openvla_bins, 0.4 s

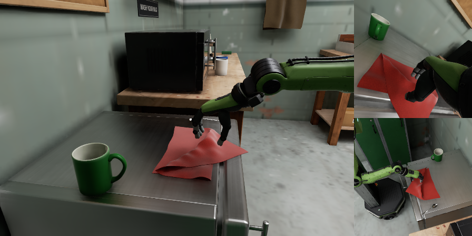R 90 53 657, -11 89 44, -88 -29 38, 49, tips 15 15 125, 21 79 125, 4 79 125, -13 80 122. Camera 354, -2 -93 -37

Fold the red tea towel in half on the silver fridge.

165 125 134 130 114 130 132 128 128 128 128 128 128 128 128 128 128 128 128
